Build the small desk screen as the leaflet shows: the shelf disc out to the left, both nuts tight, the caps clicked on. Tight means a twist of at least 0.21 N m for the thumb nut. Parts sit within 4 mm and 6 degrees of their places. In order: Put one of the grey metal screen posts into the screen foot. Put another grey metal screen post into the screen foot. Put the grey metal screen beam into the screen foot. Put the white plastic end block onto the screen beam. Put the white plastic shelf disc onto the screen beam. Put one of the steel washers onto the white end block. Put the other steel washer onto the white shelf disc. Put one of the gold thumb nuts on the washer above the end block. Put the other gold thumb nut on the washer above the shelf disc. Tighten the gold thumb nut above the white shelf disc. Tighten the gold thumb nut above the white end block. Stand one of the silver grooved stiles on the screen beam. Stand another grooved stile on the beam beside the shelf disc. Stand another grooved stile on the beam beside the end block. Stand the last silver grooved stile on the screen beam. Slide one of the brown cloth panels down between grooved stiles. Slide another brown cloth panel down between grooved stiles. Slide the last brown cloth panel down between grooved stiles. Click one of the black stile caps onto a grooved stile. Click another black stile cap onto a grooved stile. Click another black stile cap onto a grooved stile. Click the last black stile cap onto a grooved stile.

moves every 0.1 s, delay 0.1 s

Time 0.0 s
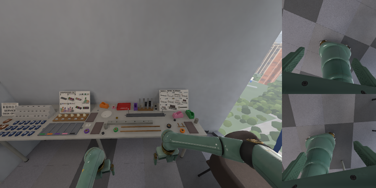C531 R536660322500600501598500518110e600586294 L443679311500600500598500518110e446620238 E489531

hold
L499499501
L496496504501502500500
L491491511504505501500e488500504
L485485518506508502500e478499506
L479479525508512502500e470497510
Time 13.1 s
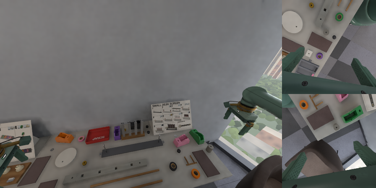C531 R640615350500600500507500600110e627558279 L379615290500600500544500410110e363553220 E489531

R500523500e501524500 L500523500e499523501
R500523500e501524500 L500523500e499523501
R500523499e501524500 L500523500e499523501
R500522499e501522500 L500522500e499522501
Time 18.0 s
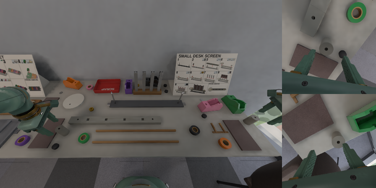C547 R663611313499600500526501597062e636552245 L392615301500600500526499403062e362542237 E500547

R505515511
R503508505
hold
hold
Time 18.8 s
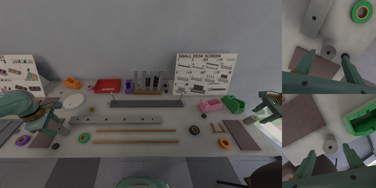C547 R665620318499600500525500597062e633559253 L392620303500600500526500404062e362545239 E500547

R501521502500500499500 L500520501
R501512499 L500511499
L500504499
R500500500
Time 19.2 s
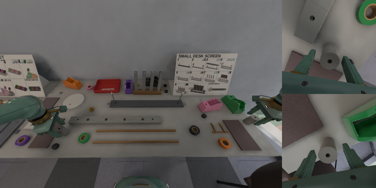C547 R665627319500600500525500597062e630562256 L392627303500600500527500404062e363550241 E500547

hold
R500500500500500500460 L500500500500500500460
R500500500500500500460 L500499500500500500460
R500500500500500500460 L500499500500500500460
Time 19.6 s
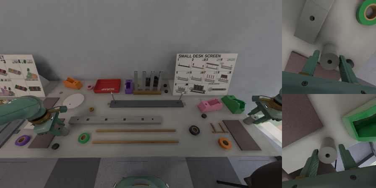C547 R665627319500600500525500597037e630562256 L392627303500600500527500404037e363550241 E500547

R500499500500500500490 L500500500500500500490
R500499499500500500490 L500500499500500500490
R500500499500500500490 L500499499500500500490
hold
hold
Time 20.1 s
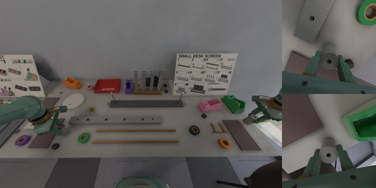C547 R665627319500600500525500597036e630562256 L392627303500600500527500404037e363550241 E500547

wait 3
R498486500 L502484501500501500500
R494472502 L506469505
R482465506500498500500 L517462513500502500500
R468468510500497501500 L529464521500504500500
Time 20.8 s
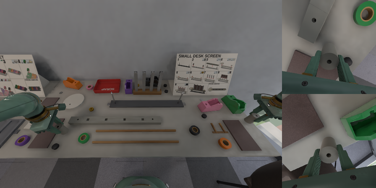C547 R664622319501600500525500597036e631560254 L393621304500600500526500403037e363548241 E500547

R458473514500497501500 L538469528500505500500
R453477516500497501500 L541474531500505500500
R452481515500496501500 L543477532500505500500
R451482515500496501500 L544478532500505500500
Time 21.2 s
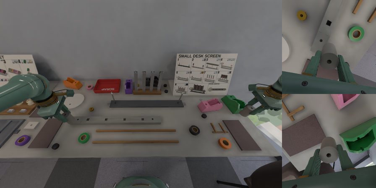C547 R649610324500600501521499598036e633557253 L407608314500600500520500402037e368558254 E500547

R450484516500497501500 L545480532500504500500
R450485517499497500500 L545481532501504500500
R451485517499496500500 L545483532501505500500
R450485516500496500500 L545484532501505500500
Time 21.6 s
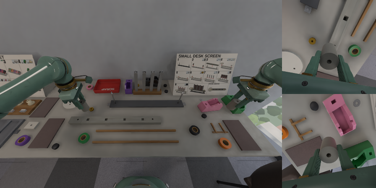C547 R629604331500600500516499599036e631557259 L425599328500600499514499401037e379561274 E500547

R450486516500497501500 L545485532501505500500
R450487516500497501500 L545486532501505500500
R450488516500496501500 L545489533501505499500e546496533
R451489516500496500500 L544492532501504499500e548498529
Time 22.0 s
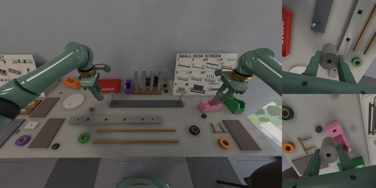C547 R608598338500600500511500599036e625558269 L444593341499600499506499400037e396558292 E500547

R451489516500497500500 L537497526501503499500e542501521
R450489516500497500500 L527501519501503500500
R450490516501497500500 L514503510
R449491516501496501500
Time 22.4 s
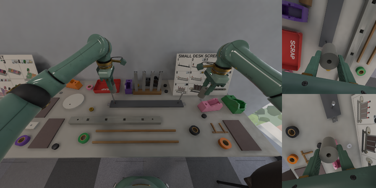C547 R590594344500600500507500600036e616557281 L458591351500600499502499400037e413557301 E500547

R450493515500496501500
R452496515500497500500
R461500512501498500500
R471502509501498500500
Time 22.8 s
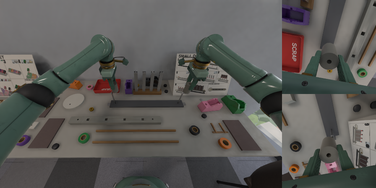C547 R567591352500600500501500600036e604555292 L461592353500600500501500400037e415558301 E500547

R485501504
hold
R500499499
hold
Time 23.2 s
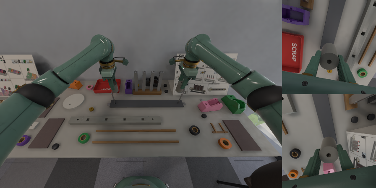C547 R559592354500600500499500600036e598555296 L461592353500600500501500400037e415558301 E500547

hold
hold
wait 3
R509501499 L493501500
R517503499 L485504501
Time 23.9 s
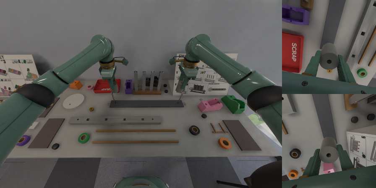C547 R560592354500600500499500600036e598555296 L461592353500600500500500400037e415558301 E500547

R520505499e509508493 L482505501
R517505499 L484504500
R511503499 L491502500
L496500499
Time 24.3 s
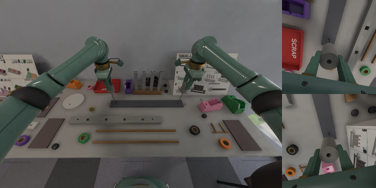C547 R567594354500600500499500600036e602557293 L454594354500600500501500400037e411559299 E500547

hold
hold
hold
R499501499 L501502500
R499504499 L502504500
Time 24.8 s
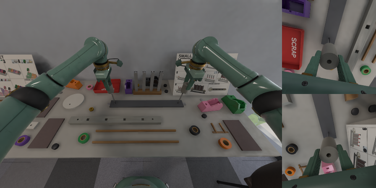C547 R568594354500600500499500600036e602558293 L453594354500600500501500400037e410559299 E500547

R499505500 L502505500
R499504500 L500504500
R500504500 L499504499
R500504499 L500504499
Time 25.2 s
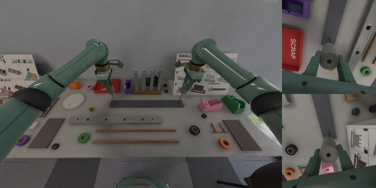C547 R567596354500600500499500600036e602559292 L454596354500600500500500400037e411561299 E500547

R500505499 L500504499
R500505499 L500505499
R500505499 L500505499
R500504499 L500504499
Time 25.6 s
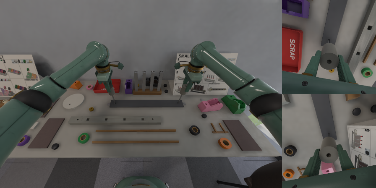C547 R567598354500600500499500600036e602560292 L454598354500600500501500400037e411562298 E500547

L500502500
hold
hold
R500500500
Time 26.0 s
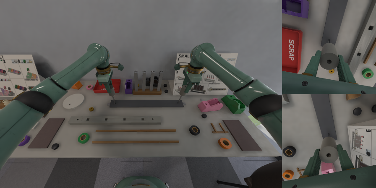C547 R567600354500600500499500600036e602561292 L454600354500600500501500400037e411563298 E500547

hold
hold
R500499499
L500499499
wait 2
R500511499 L500511499
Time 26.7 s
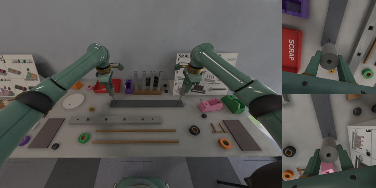C547 R567600354500600500499500600036e602561292 L454600354500600500501500400037e411563298 E500547

R500523499 L500523499
R500533499 L500533499e506525492
R500536500 L500536499
R500537499 L500537499
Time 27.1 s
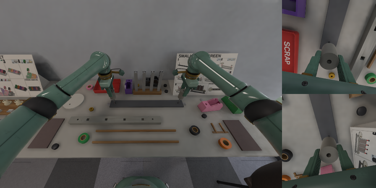C547 R567610354500600500499500600036e601566290 L454610354500600499501499400037e412569296 E500547

R500534499 L500533499
R500526499 L500525499
R500517499 L500517499
R500507500 L500509499
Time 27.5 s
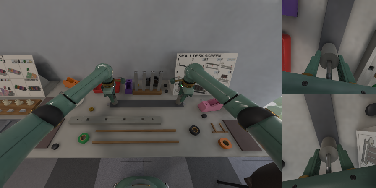C547 R567622354500600500499500600036e598573288 L454622354500600500501500400037e415577293 E500547

hold
hold
R500500499500500500515 L500500499500500500515
L500499499
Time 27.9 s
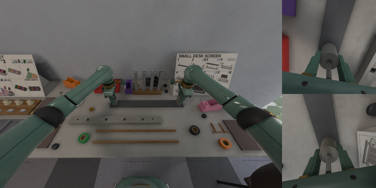C547 R567624354500600500499500600039e598574288 L454624354500600500501500400037e415578293 E500547

hold
R500499500
hold
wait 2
R499484499 L500485500
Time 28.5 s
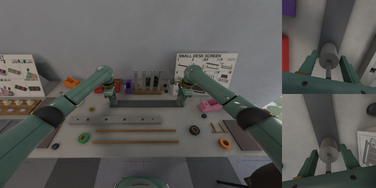C547 R567624354500600500499500600051e598574288 L454624353500600500501500400052e415578293 E500547

R498468499 L499469499
R496455497 L497455497
R490452493 L493452493
R479457487 L483456486
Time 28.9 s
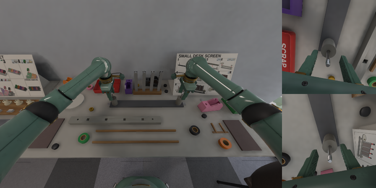C547 R566614354500600501499499600051e600569290 L453614353500600500501500400052e412573295 E500547

R468467481 L473466478499500500516
R459482475 L465484471
R454495473499500500516e490500506 L462500467
R454507472 L462514466e463511465
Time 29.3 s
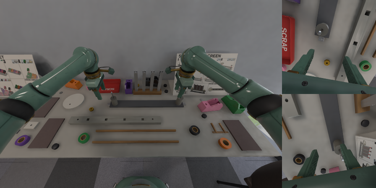C547 R552600345500600501499499600054e601561293 L442600344499600501501501400068e399564291 E500547

R455514473 L463521467
R456519473 L464527469
R456522473 L465530470
R458524475 L467532472
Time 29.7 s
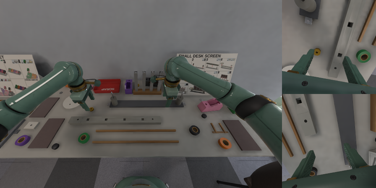C547 R534606334501600500499500600067e594565295 L426609331500600500501500400068e385569276 E500547

R459526476500500501500 L470532474
R461528476e474524499 L477527479
R463528477e473524497 L484521485500501499500
R471524482e478520496 L491511492
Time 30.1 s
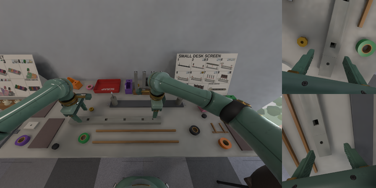C547 R517617325500600500500500600067e584572296 L415621321500600500500500400068e377572262 E500547

R479518487 L496504497500500500500
R489510493
R496504497
hold
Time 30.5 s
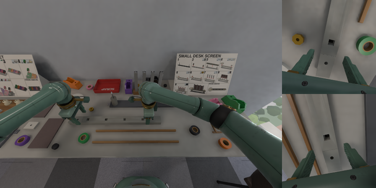C547 R509624320500600500500500600067e576579295 L414623320500600500500500400068e375573258 E500547

hold
R501510501 L501511500e504509498
R501521501 L501522500e507515496
R501525501 L500526500
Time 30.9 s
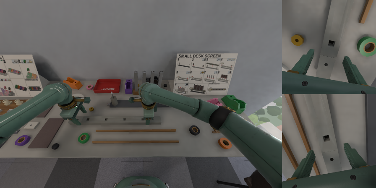C547 R509627321500600500500500600067e576580294 L414627320500600500500500400068e376574258 E500547

R500521500 L500521500
R500513499 L500513499
hold
hold
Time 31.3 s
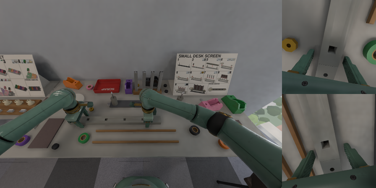C547 R509634321500600500500500600067e575585291 L414634320500600500500500400068e378579257 E500547

hold
R500499500500500500460 L500499500500500500460
R500499500500500500460 L500499500500500500460
R500500500500500500460 L500499500500500500460
R501500500500500500460 L500500499500500500460
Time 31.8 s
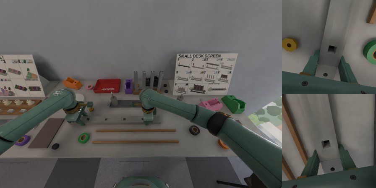C547 R509634321500600500500500600041e575585291 L414634320500600500500500400042e378579257 E500547

R501500500500500500490
R501500500500500500490
R501500500500500500490
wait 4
R502487500 L502487500
R505475501 L504474501
R513466504 L512466504
